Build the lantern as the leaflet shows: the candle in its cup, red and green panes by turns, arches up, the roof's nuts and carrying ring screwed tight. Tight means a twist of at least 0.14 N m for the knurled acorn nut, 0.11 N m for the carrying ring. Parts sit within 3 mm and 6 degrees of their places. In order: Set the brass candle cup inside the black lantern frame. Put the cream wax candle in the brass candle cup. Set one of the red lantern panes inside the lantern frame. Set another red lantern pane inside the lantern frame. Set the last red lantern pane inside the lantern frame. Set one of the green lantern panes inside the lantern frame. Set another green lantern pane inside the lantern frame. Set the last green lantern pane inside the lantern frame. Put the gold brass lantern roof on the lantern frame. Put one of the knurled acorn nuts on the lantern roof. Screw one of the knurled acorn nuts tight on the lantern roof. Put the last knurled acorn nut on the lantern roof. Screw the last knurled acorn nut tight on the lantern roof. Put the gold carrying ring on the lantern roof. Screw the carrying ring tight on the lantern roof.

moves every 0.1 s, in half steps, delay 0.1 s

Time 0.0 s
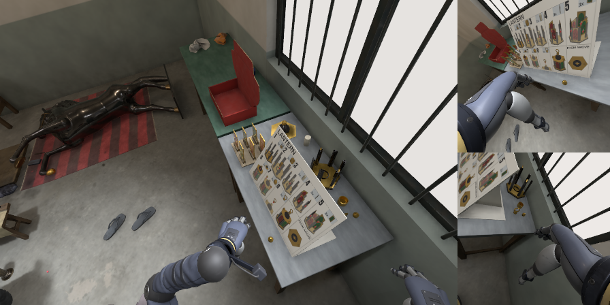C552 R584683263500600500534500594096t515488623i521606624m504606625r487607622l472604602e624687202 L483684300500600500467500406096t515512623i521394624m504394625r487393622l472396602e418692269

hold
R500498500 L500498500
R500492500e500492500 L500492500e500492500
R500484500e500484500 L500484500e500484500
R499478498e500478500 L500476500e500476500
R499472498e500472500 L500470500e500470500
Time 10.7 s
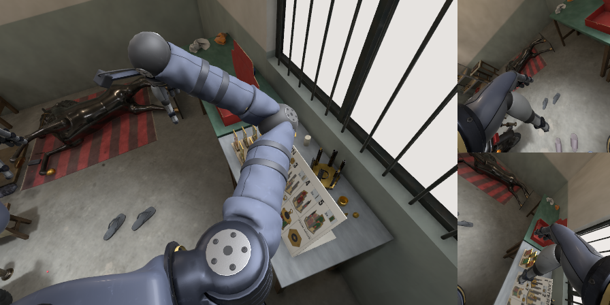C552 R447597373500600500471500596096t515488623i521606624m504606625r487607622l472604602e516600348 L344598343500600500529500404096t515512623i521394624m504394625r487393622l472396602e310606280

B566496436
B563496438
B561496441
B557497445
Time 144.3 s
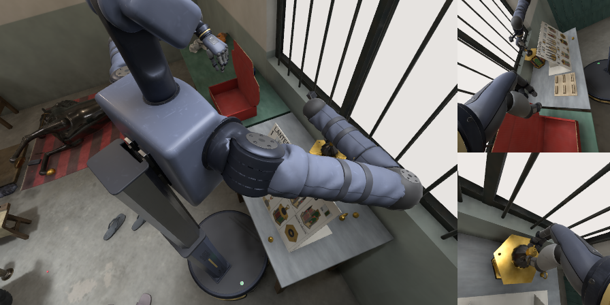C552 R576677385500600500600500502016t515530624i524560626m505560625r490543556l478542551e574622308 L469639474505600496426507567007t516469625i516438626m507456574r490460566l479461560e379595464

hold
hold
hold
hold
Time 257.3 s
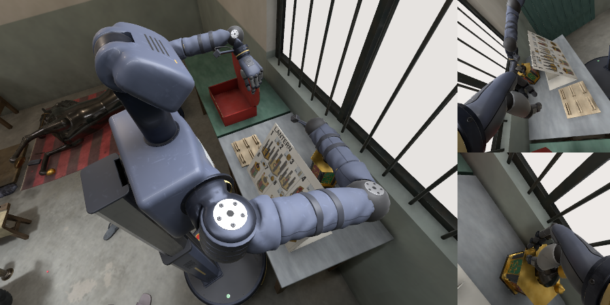C552 R571697399502600494574502567013t515531624i524559625m506561625r490540560l479540555e559630308 L502654450504600494448507585007t516469625i516438626m507456574r490460566l479461560e413610466

R504500502501614494500l500501498e450522596
R503498499501596494500
R501498498500554496500
Rt504517495m499492496r499501499l500501499
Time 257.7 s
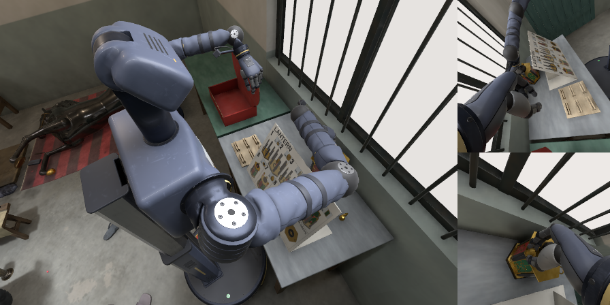C552 R572697399502600495600498492013t514531624i523558625m507561626r490541557l479540552e550635325 L502654450504600494448507585007t516469625i516438626m507456574r490460566l479461560e413610466

Rt504515496i499494498
Rt504516495r500501499l500501499
Rt503515496m500493497r500502499
Rt503517495m500492497
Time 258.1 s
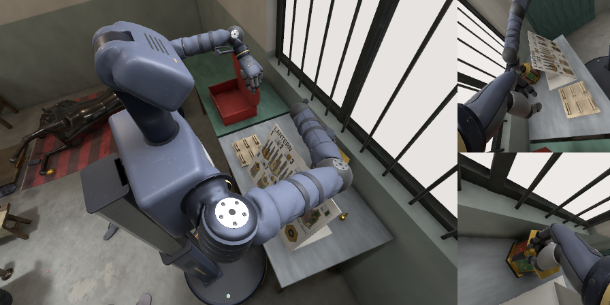C552 R572697399503600495597496478013t515531624i524559625m506561625r490542556l478541551e549636327 L502654450504600494448507585007t516469625i516438626m507456574r490460566l479461560e413610466

Rt502510497i499496498m500495498r500501500
R500500500500494500500t500502500i500499500m500499500r500499500
R502500501500490500500t500499500i500501500m500501500
R502500501499488502500t500498500i500502500m500502500r500499500
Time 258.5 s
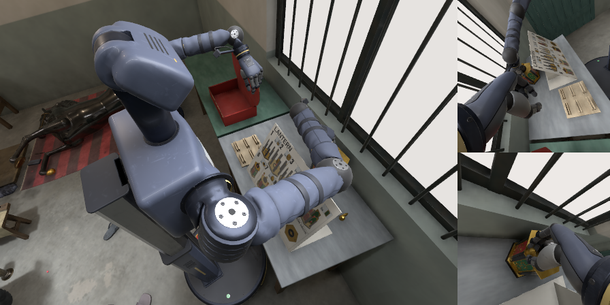C552 R572697399503600494598496478014t515531624i524559625m506561626r490543556l478542551e549636327 L502654450504600494448507585007t516469625i516438626m507456574r490460566l479461559e413610466

R499500502499474502500t500497500i500504500m500504500
R499500502498438504500t500496499i500507500m500505499r500499502l500499501e533484449
R500500500497408505500r500499504l500499503
R500500496497396507500t500499500l500499503
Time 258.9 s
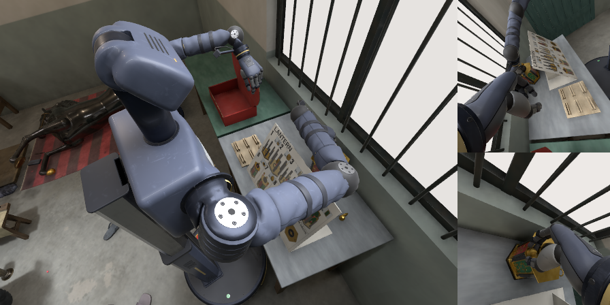C552 R572697399503600494600497495020t515528625i524562625m506564626r490542556l478542551e552634321 L502654451504600494448507585007t516469625i516438626m507456574r490460566l479461560e413610466

R497500496498394508500t500505500i500495500m500496500r500499508l501498508e536474420
R496500498498392508500i500495500
R496500500499398506500t500505500i500495500e522462448
R498500499499412506500t500499500i500495500m500496500
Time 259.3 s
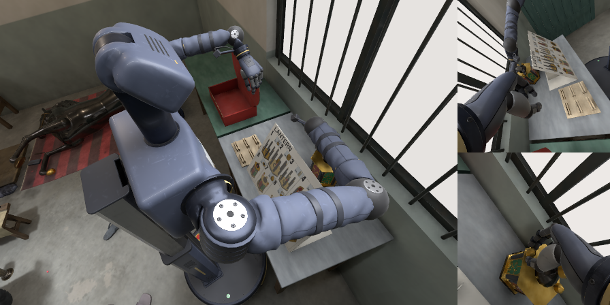C552 R572697399502600493569503573020t515529624i524563626m506564625r490540564l479539558e560629306 L502654450504600494448507585007t516469625i516438626m507456574r490460566l479461560e413610466

R501498498499426506500i500495500m500501500
R500498500500440504500i500494500m500501500
R500498500501466503500t500505499i499497499m500498499e502492501
R500500500502496501500t501511498i499495498m500495499r500500498l500501498
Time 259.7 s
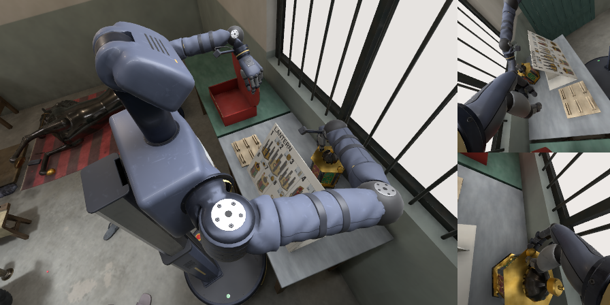C552 R571697399503600493524506597018t515528624i524560626m506563625r490540566l479539560e562624302 L502654450504600494448507585007t516469625i516438626m507456574r490460566l479461560e413610466

R500500500501534498500t501514496i498495497m500493498r500500497l501500497e497516496
R500500500501560498500t500509498i499496498m500497499l501500497
R502500501502574496500t501510497i499495498m499496498r500500497l501500497
R502498501503588495500t501511497i499494498m499494498r500500497
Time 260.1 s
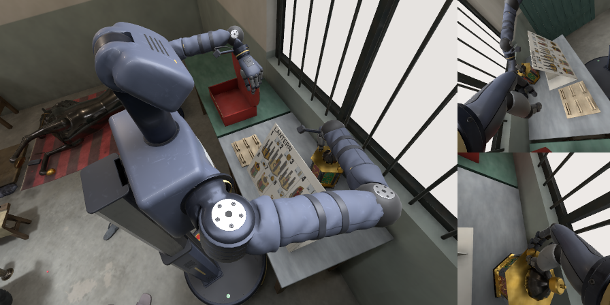C552 R571697399502600494537505593014t515531624i524558625m507561625r490540563l479539557e562626302 L502654450504600494448507585007t516469625i516438626m507456574r490460566l479461560e413610466

R502498501503602493500t501513496i498493497m500493497r500500497l500500498
R503500499503610493500t501514496m500493497r500500497l500500498e473528567
R504500500502612492500i498492498m500492497l500500498
R504500500502612492500t501512497i499494498m499493497r500501497l500501498
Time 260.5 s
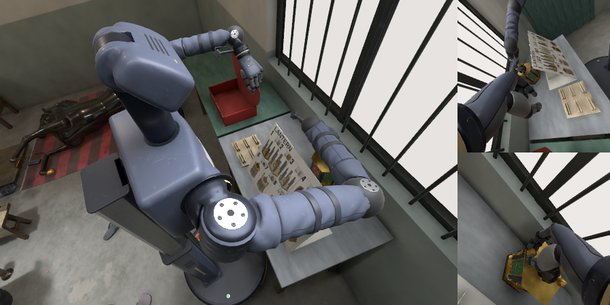C552 R571697399502600495588501547013t515531624i523558625m506561625r491540560l479539554e558632311 L502654450504600494448507585007t516469625i516438626m507456574r490460566l479461560e413610466

R504498497502604492500t501511497i499495499m500495498l500501498e451518590
R502500496500566496500t502513496m500494497
Rt501510497m500495498
R499498497500500500500t501503499i500498499m500498499
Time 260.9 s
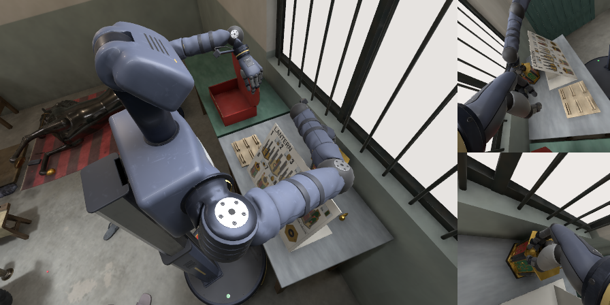C552 R572697399502600494598496480014t514531624i523557625m506561625r491541557l479540552e549636327 L502654451504600494448507585007t516469625i516438626m507456574r490460566l479461560e413610466

R499498497500492500500t500499500i500501500m499500500r500500501l500500501
R501500498500488500500t500498500i500502500m500502500
R500500500499480502500t500497500i500503500m500503500
R500500500498450504500t500496500i500504500m500504500
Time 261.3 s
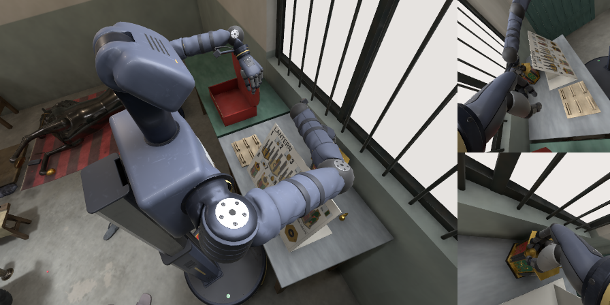C552 R572697399503600494598496483017t515529624i524559626m506562625r491541558l478540552e549635326 L502654450504600494448507585007t516469625i516438626m507456574r490460566l479461560e413610466

R500500500497414505500e541480431
R499500497497396505500t500499500i500505500m500502500r500500502l501499502
R497500496499394506500t500505500i500495500m500496500r499499508l500499507
R496500498498394508500i500495500e530472428
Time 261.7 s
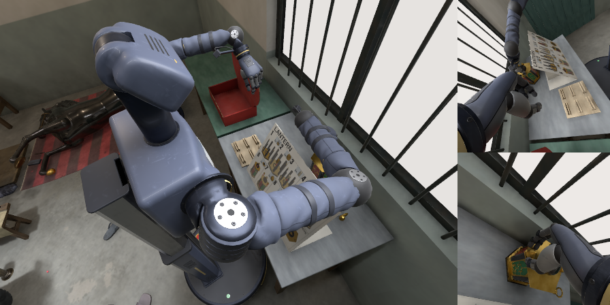C552 R572697399503600494597499526024t515525624i524563626m506566625r491541558l478540553e556632314 L502654451504600494449507585007t516469625i516438626m507456574r490460566l479461560e413611466

R497498501498394508500t500505500i500494500m500495500
R497498501499406506500t500501500i500499499m500495500e517462468
R500498500500422504500i500498499m501500500
R501498498500434504500t500506499i499495499m500498499l501500499
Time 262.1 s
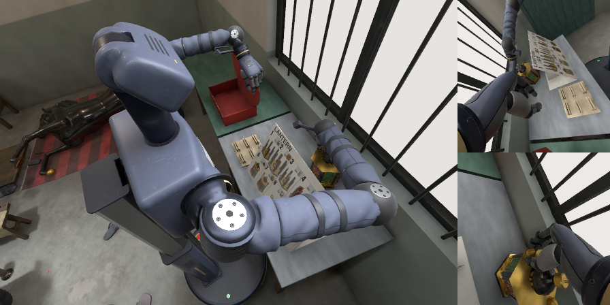C552 R571697399503600493545505589016t515529624i524560626m506561626r490540566l478539559e561626303 L502654450504600494448507585007t516469625i516438626m507456574r490460566l479461560e413610466

R501498498500456504500t500513496i499493498m500496497r500500497l501500497
R500498500501486503500t501516495i498491497m499493497
R500500500503524499500r500500497l501500497e498512495
R500498500502554496500t500515496i498491497r500500497l501501498
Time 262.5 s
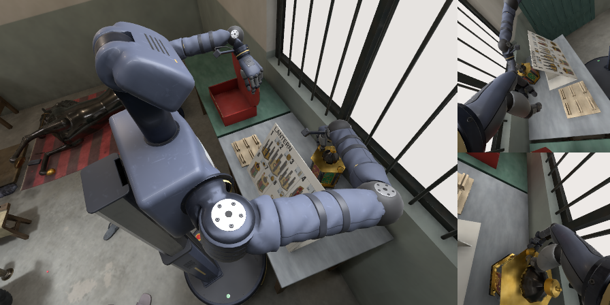C552 R571697399502600493515506599014t516531624i524559625m506560625r490540563l479539557e562624302 L502654450504600494448507585007t516469625i516438626m507456574r490460566l479461560e413610466

R500498500502570496500t501513496m500495498l501501498
R501500503503584495500t501511497i499493498r500500497l500500498
R501500503503598493500t501512497i498492498r500501497l500500498
R502498501503608493500t502515495i498492497m500494497l500500498
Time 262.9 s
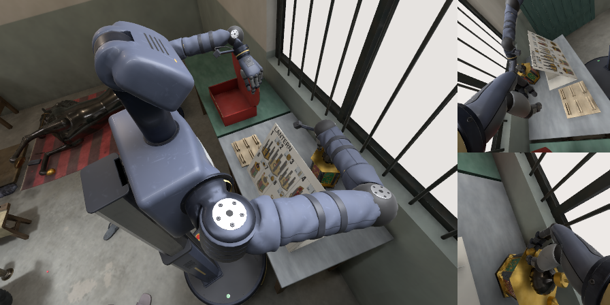C552 R571697399502600494559504581013t514531624i524558625m506560625r490540560l479540554e561628303 L502654450504600494448507585007t516469625i516438626m507456574r490460566l479461560e413610466

R504498502503612493500r500501498l500501498e467526580
R504498502501612494500r500501498
R502498501501610494500l500501499
R501498498501580494500i499493498m500494498r500501499l500501499
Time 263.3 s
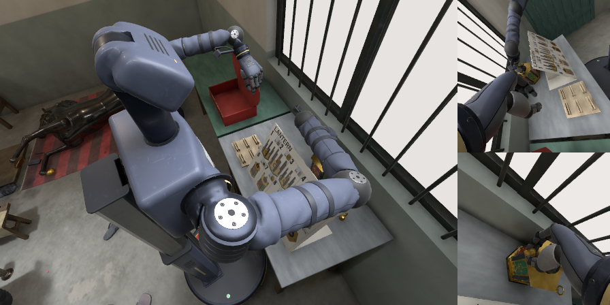C552 R572697399502600495599499514013t514530624i524557625m506560625r490541557l478541552e554634318 L502654450504600494448507585007t516469625i516438626m507456574r490460566l479461559e413610466

R500498500499536497500t503514496i499494498m500495498
R500498500498506499500t502506499i499497499m500497499
R500498500500492500500t500499500i499500499m500500499l500499501
R500498500499488502500t500498500i500501500m500501500r500499500e508492493
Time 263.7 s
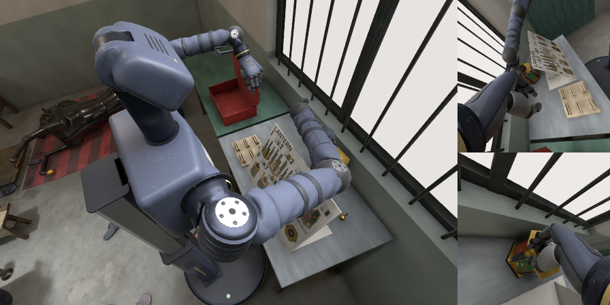C552 R572697399503600494597496478014t513530624i524558626m506561625r490542557l478542551e548637327 L502654451504600494449507585007t516469625i516438626m507456574r490460566l479461560e413610466

R499500502499486502500t500497500i500503500m500503500
R499500502499460502500t500497500i500504500m500504500
R500500500498424504500t500497500e539482436
R499500497497400507500t500499500i500503500m500502500r500500501
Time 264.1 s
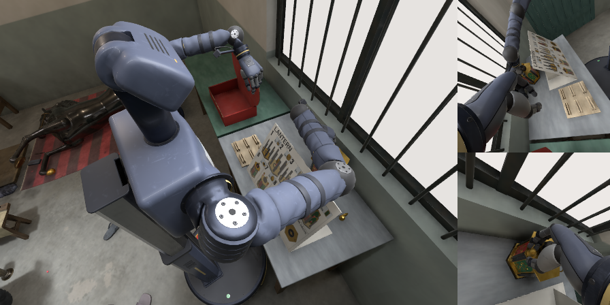C552 R572697399503600494600497494020t513527624i524561625m506564625r490541557l478541552e551636323 L502654451504600494448507585007t516469625i516438626m507456574r490460566l479461560e413610466

R498500495497394507500t502502500i500500501m500499500r500500508l501499506
R497500496498394508500t502505500i500495500m500496500r500500509l501498508e533472420
R496500498498394508500l501499506
R498498499499404506500t501504500i500493499m500496500e520460457
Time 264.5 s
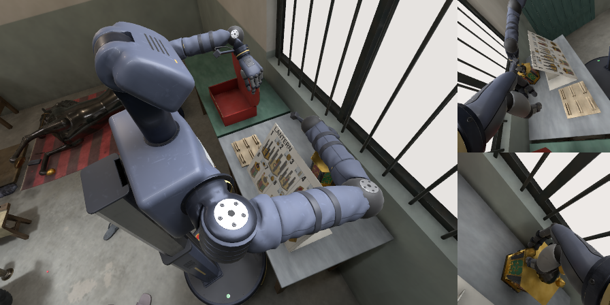C552 R572697399503600494583501556022t514527624i524563626m506565625r490540561l478540555e559631307 L502654450504600494448507585007t516469625i516438626m507456574r490460566l479461560e413610466

R498500499499418506500t500499500i500499499m500496500
R501500498499428506500t500504499i499498499m500498499
R500500500500448504500t500510497i498495498m500497498r500500497l500500498
Rt501516495i498492497m500495497
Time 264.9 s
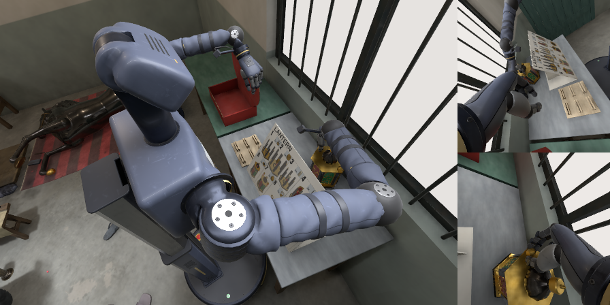C552 R571697399503600493524506597016t516529624i524559625m506561625r490541566l479539560e562624302 L502654451504600494448507585007t516469625i516438626m507456574r490460566l479461560e413610466

R498500499502514501500t500512497i499493498m500496498r500500497l501500497e499508497
R500500500501546498500t499509498i499494499m500497499r500500497e496518498
R499500502502566496500t500509498i499495499l501501497
R501500503503580495500r500500497
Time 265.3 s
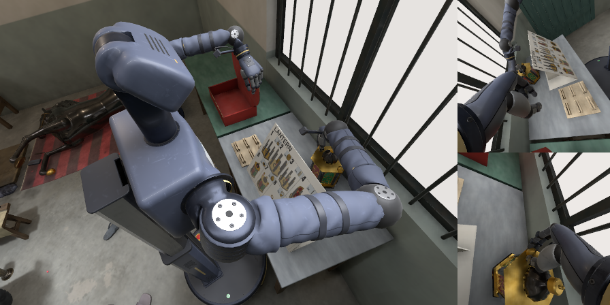C552 R571697399502600494529505596014t514531624i524558625m506561625r490541562l479539556e562626301 L502654450504600494448507585007t516469625i516438626m507456574r490460566l479461560e413610466

R502500501503594493500t503512497i499494498m500495498r500500497l500500498
R504500502502606492500t503514496i499493497m500494497l500500498e477526558
R504500502502610492500t503514496r500501497l500500498
R504500502502612492500l500501498
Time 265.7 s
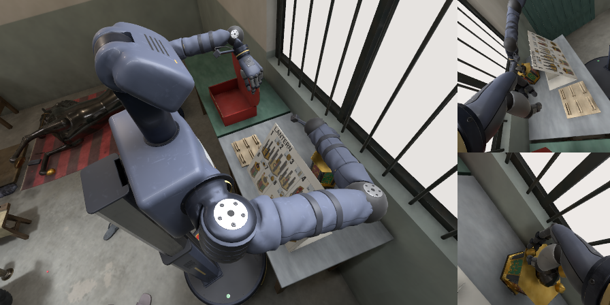C552 R572697399502600495582501557013t514531624i524558625m506561625r490540559l479540554e558632308 L502654450504600494448507585007t516469625i516438626m507456574r490460566l479461560e413610466

R504500502501614494500e450520598
R503500499501592494500
R500500500500548496500t504514496r499501499l500501499
hold
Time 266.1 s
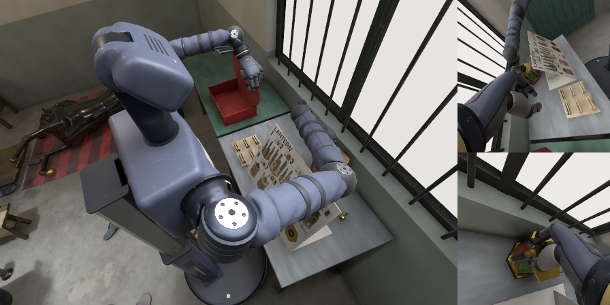C552 R572697399502600495599497484013t513531624i524557625m506561624r491541557l479541552e549636325 L502654450504600494448507585007t516469625i516438626m507456574r490460566l479461559e413610466

hold
hold
Rt505509498i499496499m499496499r500501500
R502500501
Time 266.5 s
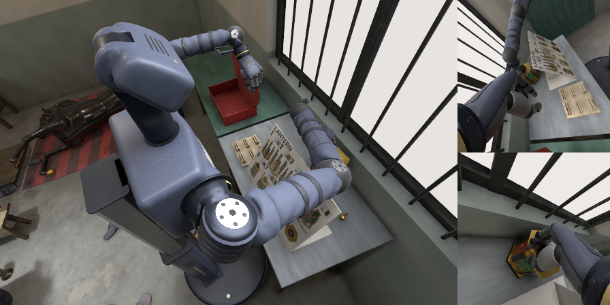C552 R572697399503600495597496478013t514531624i524558625m506561624r490542556l478542551e548637327 L502654450504600494449507585007t516469625i516438626m507456574r490460566l479461560e413610466

Rt502505499i499498499m500497499
R502500501500494500500t499501500i500499500m501500500r500499500
R500500500499490502500t499499500i500501500m501501500
R500500500499488502500t500498500i500502500m500503500
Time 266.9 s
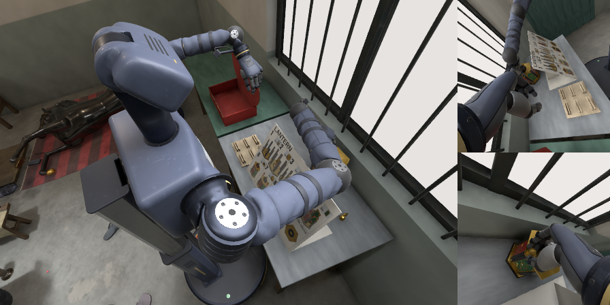C552 R572697399503600495598496480015t514530624i524559625m506561625r490543556l478542551e549637327 L502654450504600494448507585007t516469625i516438626m507456574r490460566l479461559e413610466

R500500500499470502500t500497499i500504499m500504499
R500500500498434504500t500497500
R499500497497406505500t500499500i500505500m500502500r500500501l500499501e544478421
R500500496497396505500i500505501r500498503l501497503
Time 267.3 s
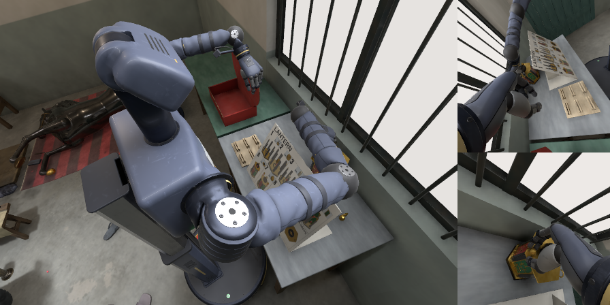C552 R572697399502600494600498506021t514527624i524562625m506565624r490542556l478542551e552636321 L502654451504600494448507585007t516469625i516438626m507456574r490460566l479461560e413610466

R497500496498394508500t501505501i499497501m500497501r500498510l501498509e535472421
R498500499498392508500r500499509
R498498499499400506500t501505500i500494499m500496500e522462453
R500498500499416506500t501500500i500493500m500495500l500500501
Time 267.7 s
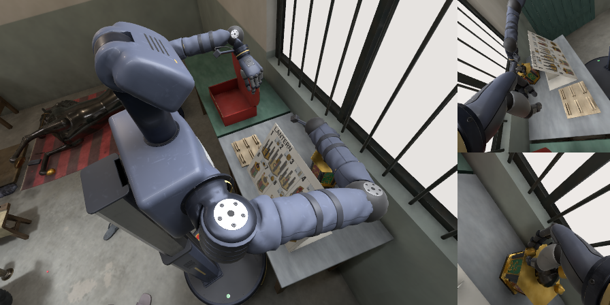C552 R571698399502600493567503574019t514529625i524562626m506564625r490540565l479539559e560630305 L502654450504600494448507585007t516469625i516438626m507456574r490460566l479461560e413610466

R501498498499426506500t500502499i500499500m500499500
R500498500500440504500t500508498i499497499m500498499r500500499l500500499
R500498500501468503500t500515496i499495498m500496498r500500497l500500497e502492501
R500498500502502501500t500516495i499493497m500494497l501500497
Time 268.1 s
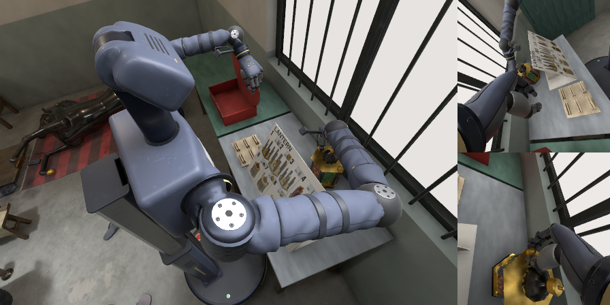C552 R571697399503600493522506597016t516530625i524560626m506562626r490540566l479539560e562625301 L502654451504600494448507585007t516469625i516438626m507456574r490460566l479461559e413610466

R500500500501538498500t500512496i499495498m500496498r500500497e497516496
R501500503502564496500t500513496i498494498m500495498r500500497l501501497
R502500501503580495500t501512497
R504498502503592495500t502514496r500500497l500500498
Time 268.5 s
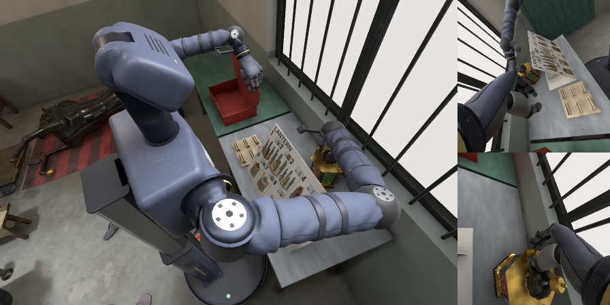C552 R571697399502600494538505592014t514532624i524559625m507562625r490540562l479539556e561627301 L502654450504600494448507585007t516469625i516438626m507456574r490460566l479461560e413610466

R504498502503604493500t503516495i499493497m499493497r500500497l500500498
R504498502502610492500l500500498e470528574
R505498503502612492500r500501498l500501498
R504498502502614492500r500501498e452520597
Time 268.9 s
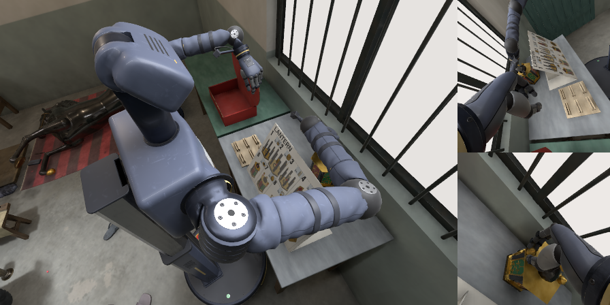C552 R571697399502600495590501543013t514532624i524559625m506561625r490540559l479540553e557633311 L502654450504600494448507585007t516469625i516438626m507456574r490460566l479461560e413610466

R503498499501600494500
R503498499500558496500
Rt502511497i499496499m500496498r500501500
R501498498498496499500t501502500i500499500m500499500r500501500
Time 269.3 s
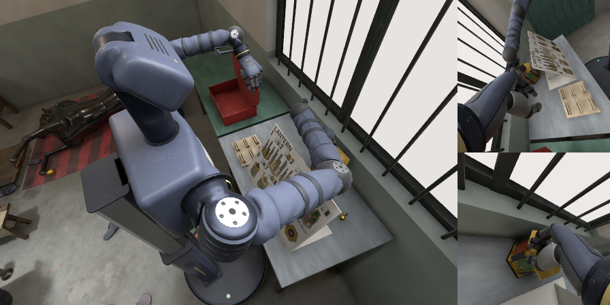C552 R572697399502600495598497479013t514532624i524559625m506561625r490541557l479541552e548637327 L502654451504600494448507585007t516469625i516438626m507456574r490460566l479461560e413610466

R503498499499490502500t500499500i500501500m500501500r500500501
R503500499499488502500t500498500i500502500m500502500r500499500
R500500500499476502500t500497500i500504500m500504500
R500500500498440504500t500497500i500505500m500504500
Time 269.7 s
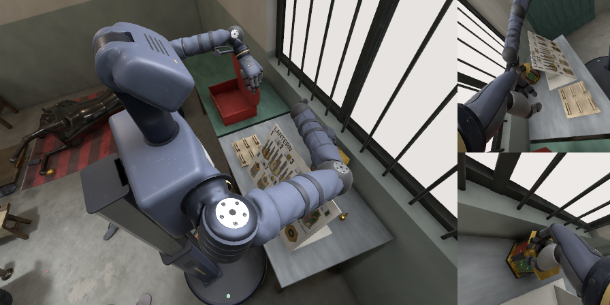C552 R572697399502600495598497482017t514529625i524559625m506562625r491541558l479541552e549637326 L502654450504600494448507585007t516469625i516438626m507456574r490460566l479461560e413610466

R498500499497410505500e543478427
R497500496497396505500t501499500i500503500r500500503l500499502
R497500496498394508500t501507500i500496500m501496500r499500509l500498508
R497500496498392508500i500496500e530472428
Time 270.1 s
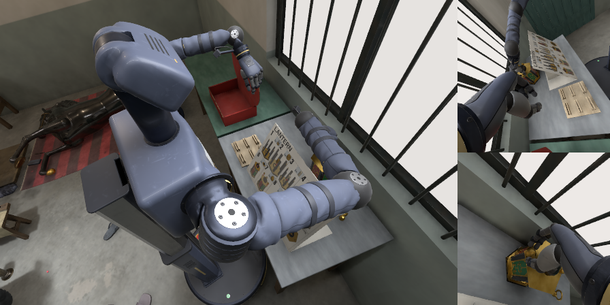C552 R572697399503600494592500539024t514527625i524565625m506567625r491540558l479540552e556633313 L502654450504600494448507585007t516469625i516438626m507456574r490460566l479461560e413610466

R498498499499396506500i500496500m500495500l500500505e525460448
R500500500499412506500t500500499i500495500m500495500
R500500500499424506500t500506498i499499499m500498499e509470485
R500500500500436504500t501512496i499497498m500497498r500500498l501500498
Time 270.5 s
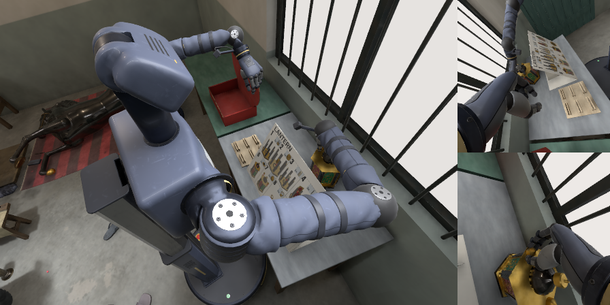C552 R571697399503600493549504587016t515531625i524561625m506563625r490540566l478539560e561627302 L502654450504600494448507585007t516469625i516438626m507456574r490460566l479461559e413610466

R500498500501462503500t501518495i498495498m500495497r500500497
R499498502502494501500l501500497
R499498502501532498500i499494498r500500497e496518498
R499498502501560498500t500516495m499494498r500500497l501500497
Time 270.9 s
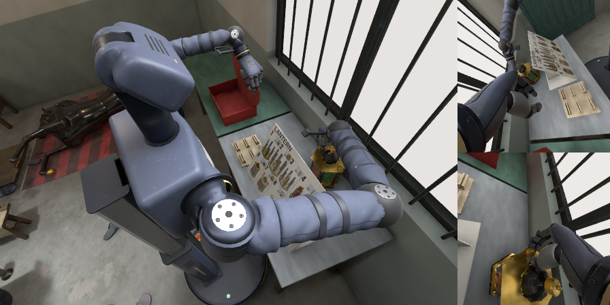C552 R571697398503600494516505599014t516532624i523561625m506562625r490540564l479539558e562625301 L502654450504600494448507585007t516469625i516438626m507456574r490460566l479461559e413610466

R501498503502576496500
R500498504503592495500r500500497l500500498
R503498504503604493500l500500498
R505498504502610490500
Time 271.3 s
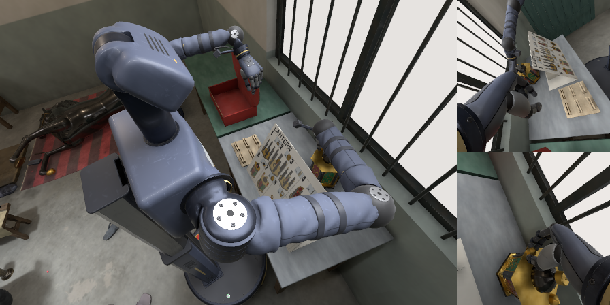C552 R571697399501600494563504578013t514533624i524560625m506562625r490540560l479539555e560630303 L502654450504600494448507585007t516469625i516438626m507456574r490460566l479461560e413610466

R505498504502614490500m500493497r500501497l500501498e464522587
R505498503502614490500
R504498502502606492500
R503498499501570494500t503516495i499495499r500501499l500501499
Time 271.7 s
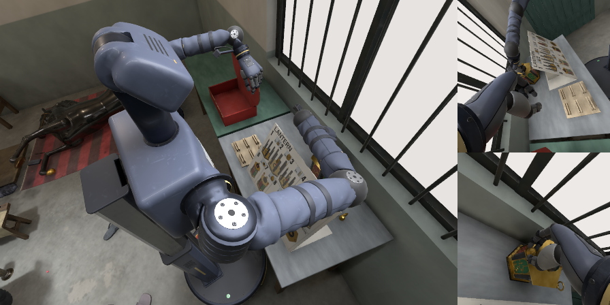C552 R571697399502600495598499518013t514533624i524560624m506562625r490541558l479540552e553636320 L502654450504600494448507585007t516469625i516438626m507456574r490460566l479461560e413610466

Rt502512497i499496499m500495498
R503498499499500497500t501504499i500498499m500498499
R503498499500492500500t500499500i500501500m500501500r500499500l500499501
R503498499500490500500t500498500i500502500m500502500
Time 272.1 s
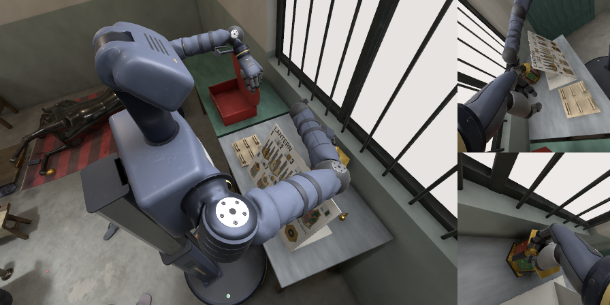C552 R572697399502600494598497479014t513533624i524560625m506562625r490542557l478541551e548638327 L502654451504600494448507585007t516469625i516438626m507456574r490460566l479461560e413610466

R503500499500482500500t500497500i500503500m500503500
R502500501499450502500t500497500i500504500m500504500e529486458
R501500498497414505500t500497500i500502500m500502500
R499500497497398507500
